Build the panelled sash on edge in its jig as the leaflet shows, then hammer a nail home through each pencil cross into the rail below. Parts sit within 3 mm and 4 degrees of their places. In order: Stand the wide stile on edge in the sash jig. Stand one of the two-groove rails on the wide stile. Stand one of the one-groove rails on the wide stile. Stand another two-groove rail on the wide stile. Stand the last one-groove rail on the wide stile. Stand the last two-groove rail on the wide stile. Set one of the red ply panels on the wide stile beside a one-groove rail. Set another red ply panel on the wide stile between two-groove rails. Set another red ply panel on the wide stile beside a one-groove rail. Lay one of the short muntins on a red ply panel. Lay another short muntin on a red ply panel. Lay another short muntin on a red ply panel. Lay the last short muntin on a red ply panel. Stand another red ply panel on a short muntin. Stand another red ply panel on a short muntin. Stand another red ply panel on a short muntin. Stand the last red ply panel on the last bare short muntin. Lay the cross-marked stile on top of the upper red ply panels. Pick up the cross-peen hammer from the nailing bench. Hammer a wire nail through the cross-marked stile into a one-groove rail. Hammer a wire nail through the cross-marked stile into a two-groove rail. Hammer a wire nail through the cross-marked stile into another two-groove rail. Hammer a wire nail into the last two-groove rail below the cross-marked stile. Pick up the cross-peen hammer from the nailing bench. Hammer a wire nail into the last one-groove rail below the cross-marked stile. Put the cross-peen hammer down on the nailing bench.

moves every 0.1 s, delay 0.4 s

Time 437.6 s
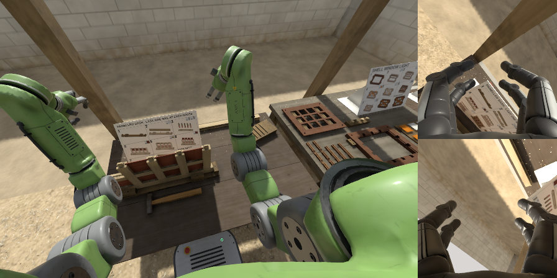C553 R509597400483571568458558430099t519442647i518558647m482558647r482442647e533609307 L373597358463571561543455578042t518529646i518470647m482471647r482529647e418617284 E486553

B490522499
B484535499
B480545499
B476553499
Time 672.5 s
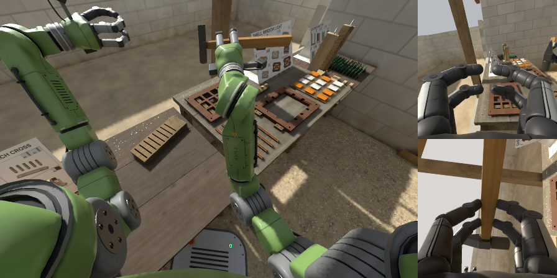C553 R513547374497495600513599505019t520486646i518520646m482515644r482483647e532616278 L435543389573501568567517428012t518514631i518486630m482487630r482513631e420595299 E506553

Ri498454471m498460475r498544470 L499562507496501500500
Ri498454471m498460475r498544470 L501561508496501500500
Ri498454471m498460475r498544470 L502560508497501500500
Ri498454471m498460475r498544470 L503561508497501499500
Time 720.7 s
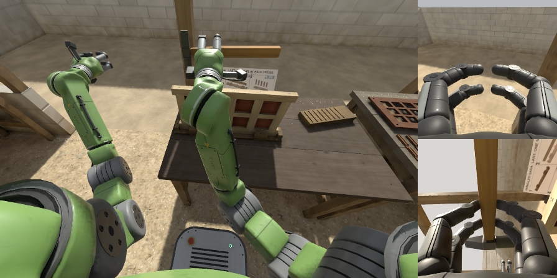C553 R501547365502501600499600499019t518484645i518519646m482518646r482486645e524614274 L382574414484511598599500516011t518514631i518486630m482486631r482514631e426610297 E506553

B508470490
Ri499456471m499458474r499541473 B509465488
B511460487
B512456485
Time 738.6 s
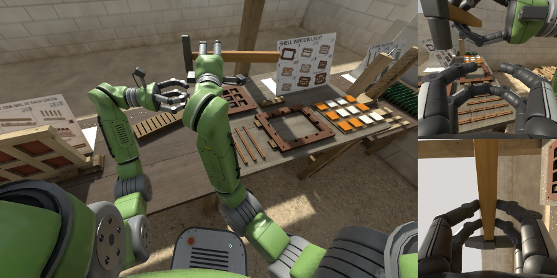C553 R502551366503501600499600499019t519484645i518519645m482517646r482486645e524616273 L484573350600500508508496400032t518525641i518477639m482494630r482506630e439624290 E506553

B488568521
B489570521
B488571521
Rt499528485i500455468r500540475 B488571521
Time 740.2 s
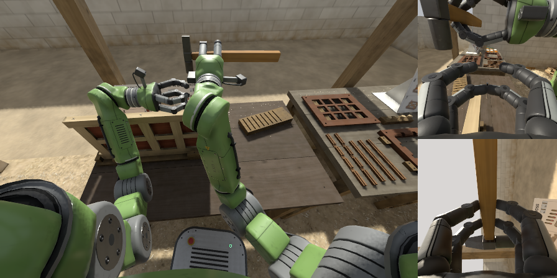C553 R502551366503501600500600499019t518484645i518518645m482518646r482486645e524616273 L484574350600500508508496400032t518525641i518477639m482494630r482506630e440624290 E506553

B491558517
B491555517
B492552516
B492548514
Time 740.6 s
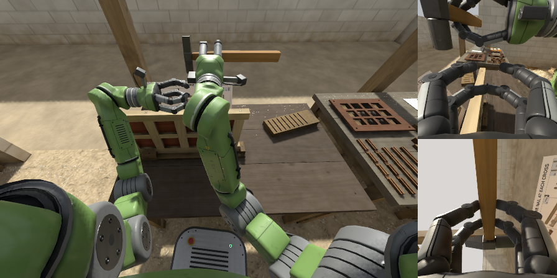C553 R502551366503501600499600499019t518484645i518518645m482518646r482486645e525616273 L484573350600500508508496400032t518525641i518477639m482494630r482506630e440624290 E506553

B492545513
B493541513
B494538512
B495534510
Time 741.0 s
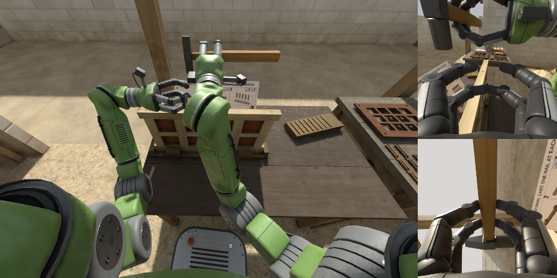C553 R502551366503501600500600499019t518484645i518518645m482518646r482486645e525616273 L484574350600500508508496400032t518525641i518477639m482494630r482506630e440624290 E506553

B495531509
B496527508
B497523507
B497518505
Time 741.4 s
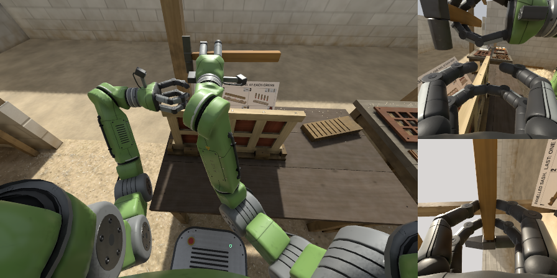C553 R502551366503501600500600499019t518484645i518518645m482518646r482486645e525616273 L484573350600500508508496400032t518525641i518477639m482494630r482506630e440624290 E506553

B498514504
B498510503
B499506502
hold
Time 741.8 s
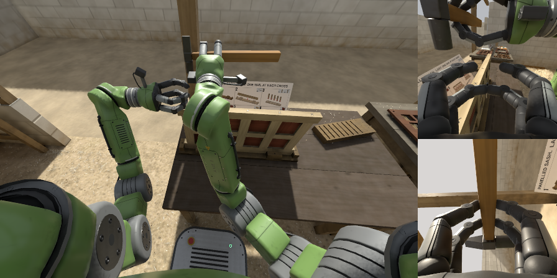C553 R502551366503501600500600499019t518484645i518518645m482518646r482486645e525616273 L484574350600500508508496400032t518525641i518477639m482494630r482506630e441624290 E506553

hold
hold
R501498491 L498505509501500500500
R500498484500499501500 L495512519
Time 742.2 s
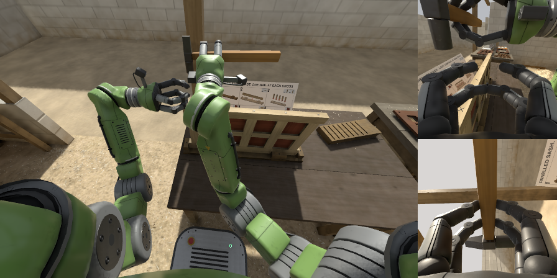C553 R502551366503501600500600499019t518484645i518518645m482518646r482486645e525616273 L484573350600500508508496400032t518525641i518477639m482494630r482506630e440624290 E506553

R500498486 L495518527502499500500
L499520528
L507517521501499501500
L514511510
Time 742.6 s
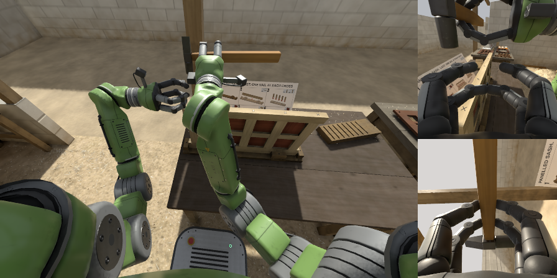C553 R502551363503501600499600499019t518484645i518518645m482518646r482486645e524617271 L483576354600500508508496400032t518525641i518477639m482494630r482506630e439623292 E506553

L512505502
L506501498
hold
hold
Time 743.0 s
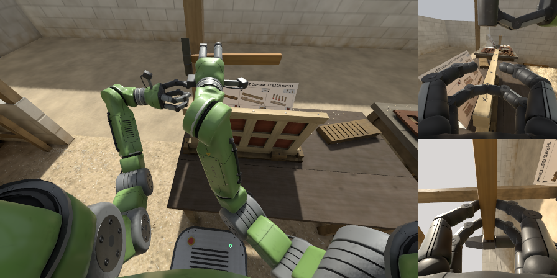C553 R502551362502502600499600498019t518484645i518518645m482518646r482486645e525617270 L485583363600501508508498400032t518525641i518477639m482494630r482506630e440623294 E506553

R501499499
hold
L501499499
L500499499
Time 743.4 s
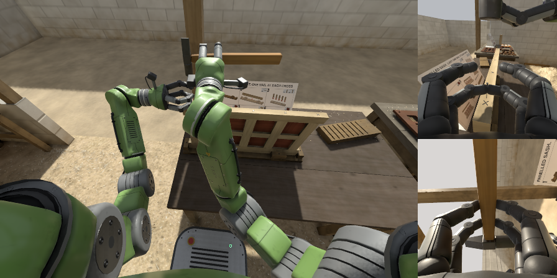C553 R502551362502502600499600499019t518484645i518518645m482518646r482486645e524617271 L486583363600501509509498400032t518525641i518477639m482494630r482506630e441624294 E506553

hold
hold
hold
R499498498501500501500 L501501498501500499500
R498498498502500502500 L501503498
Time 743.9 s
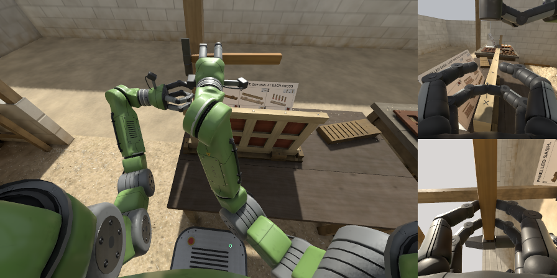C553 R502551362502502600499600498019t518484645i518518645m482518646r482486645e524617271 L485583363600501509509498400032t518525641i518477639m482494630r482506630e441623294 E506553

R498498498 L500504498
L500503498
L501504499
L502505499
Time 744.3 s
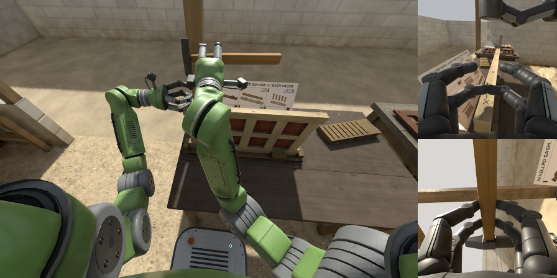C553 R501551362502501600498600500019t518484645i518518645m482518646r482486645e524617270 L485584363600500509509499400032t518525641i518477639m482494630r482506630e441624294 E506553

L501507499
L501506498
L501504499500499500500t500503499i500496501
hold
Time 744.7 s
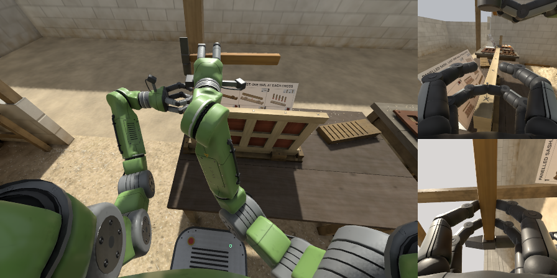C553 R501550362502500600498600500019t518484645i518518645m482518646r482486645e524617270 L485586363600500509509499400032t518525641i518477639m482494630r482506630e441625293 E506553

Li500496501
L501499498t500502500i500496501
R501510498 Lt500503500i500496501
R501568500 Li500496501
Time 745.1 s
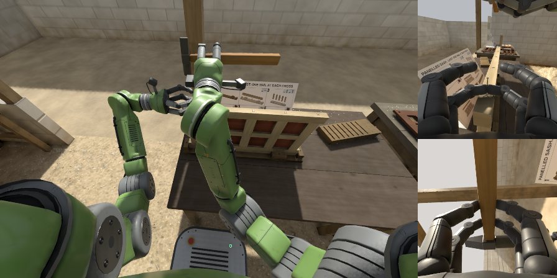C553 R501550362502500600498600500019t518484645i518518645m482518646r482486645e524617270 L485588363600500509509499400037t518528640i518475640m482494630r482506630e441626292 E506553

R501613500
R501549499
R502442497
R500410497t500529484i499457469m499459474r499541473 Lt500502500i500496501
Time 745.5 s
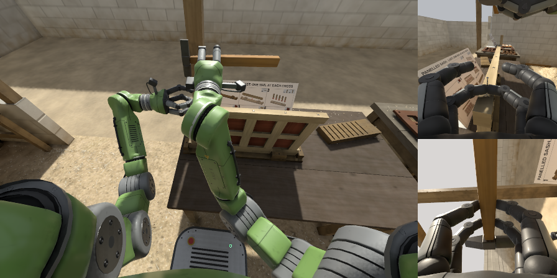C553 R501560362503500600498600500019t518484645i518518645m482517646r482486646e528624266 L485588363600500510510499400044t518530640i518470641m482494630r482506630e442626292 E506553

R499438497
R500472498 Lt500502499i500496500
R503488497 Lt500502499i500497500
hold
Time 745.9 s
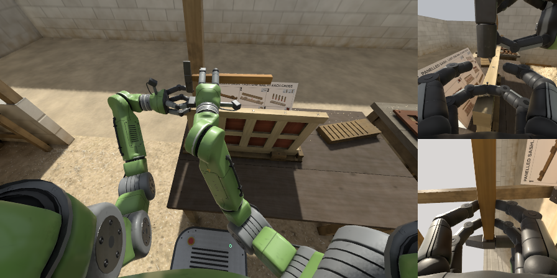C553 R501557362503500600497600501019t518483646i518518645m482517646r482485646e527622267 L485588363600500510510499400047t518531640i518468641m482494630r482506630e441626292 E506553

hold
hold
hold
R500498499
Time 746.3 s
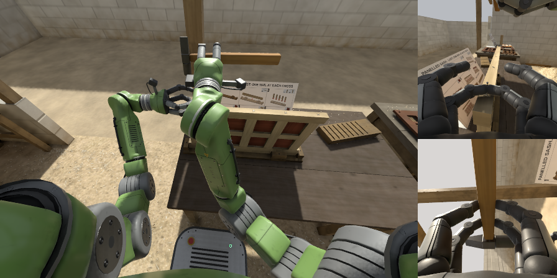C553 R501550361502500600498600500019t518483646i518518645m482517646r482485646e524617270 L485588363600500510510499400053t518534639i518464642m482494630r482506630e441626292 E506553

hold
R500499498
hold
hold
Rt501529484i499457470m499459474r499541473
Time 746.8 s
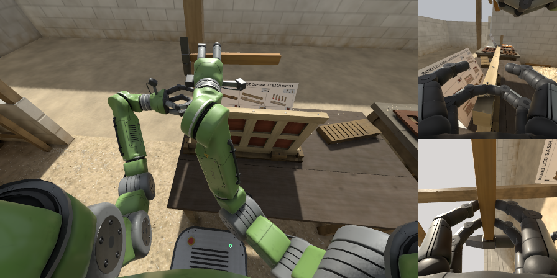C553 R501550362502500600498600500019t518483646i518518645m482517646r482485646e524617271 L485588363600500510510499400054t518534639i518464642m482494630r482506630e441626292 E506553

Lm500501500r500499500
Lm500501500r500499500
Lt500501502i500499502m500499500r500501500
Lt500503503i500498503m500498500r500502500
Li500497504m500497500r500503500
Lt500504504i500494503m500491500r500509500
Lt500508506i500488502m500481500r500519500
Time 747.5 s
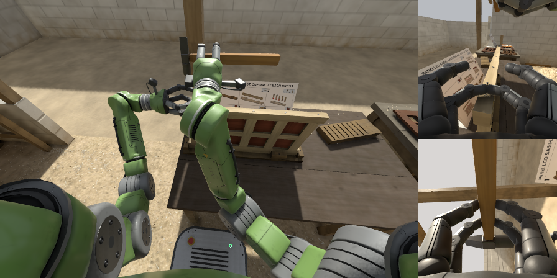C553 R501550361502500600498600500019t519483646i518518645m482517646r482485646e524617270 L485588363600500509509499400056t518535640i518463643m482494630r482506630e441626292 E506553

Lt500514505i500484501m500472508r500528508
Lt500517502i500481500m500468516r500533516
Lt500517500i500481500m500470514r500530514
Ri499457471m499459475 Lt500510499m500480507r500520507
Ri499457471m499459475r499542472 Lt500502500i500495500
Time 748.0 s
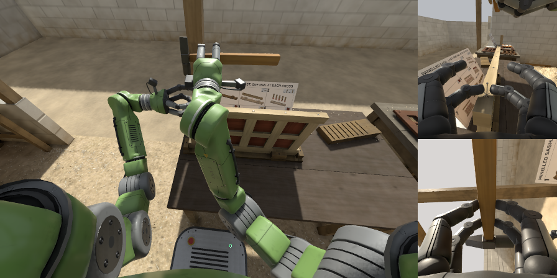C553 R501551361502500600498600500019t519483646i518518645m482517646r482485646e524617270 L485588363600500509509499400073t518543646i518454647m482481631r482519631e441626292 E506553

Lt500498499i500501499
Lt500497500i500504500r500501500
Lt500497500i500504500
Lt500497500i500504500
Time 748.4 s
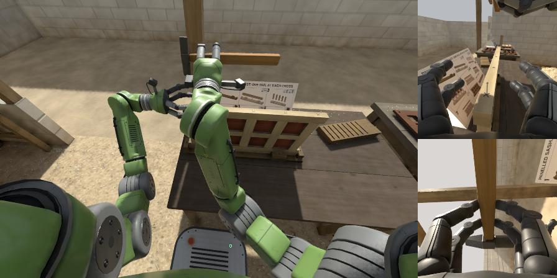C553 R501550361502500600498600500019t519483646i518518645m482517646r482485646e524617270 L485588363600500509509499400112t518561647i518433647m482447646r482553646e441626292 E506553

Li500505500
Li500505500
Li500504500
Li500504500
Li500504500
hold
Li500501500
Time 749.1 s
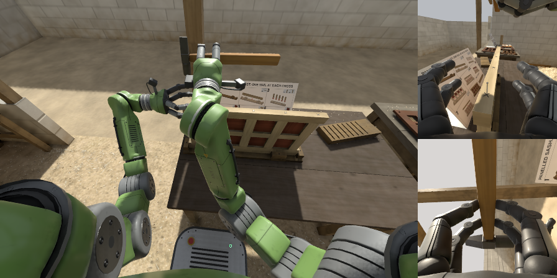C553 R501550361502500600498600500019t519483646i518518645m482517646r482485646e524617270 L485588363600500509509499400096t518555647i518443647m482445646r482555646e441626292 E506553

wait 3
R500505501498506500500 L488496498
R499511504495513499500 L474494497499500500500
R497513504494519499500 L461498495495496499500
R497511500494524499500 L455508493491491497500
R496506493496527499500 L453518488489488495500
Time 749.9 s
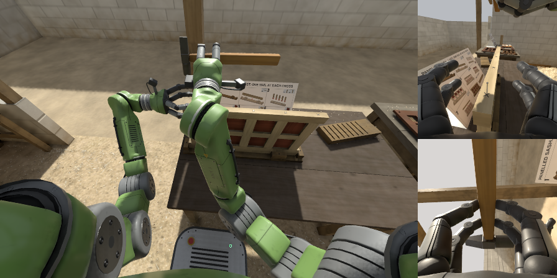C553 R501551362505501600498600499019t519483646i518518645m482517646r482485646e523617271 L484588363600500510510499400094t518555647i518445647m482445646r482555646e440625292 E506553

R494499486499528499500 L455526485488487494500
R491491479503526500500 L460533482489487493500
R489486475506524500500 L465539481489487493500
R489485476507519500500t500530484i499458472m499459475r499542471 L470543480490488493500
